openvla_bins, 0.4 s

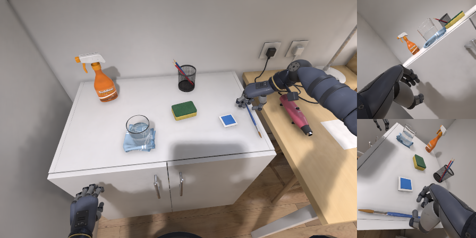R 287 -42 743, 0 63 77, -97 -20 16, 12, tips 17 28 107, 18 65 108, 6 43 74, -10 40 66, -22 39 60. L -267 271 615, -10 10 99, 14 99 -9, 31, tips 15 -24 124, 21 -70 125, 4 -70 125, -13 -70 121, -28 -72 109. Camera 1343, 0 -63 -77

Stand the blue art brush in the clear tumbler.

139 129 136 130 90 81 32 128 128 128 128 128 128 128 128 128 128 128 128 128 128 128 128 128 128 128 128 128 81 128 128 128 128 128 128 128 128 128 128 128 128 128 128 128
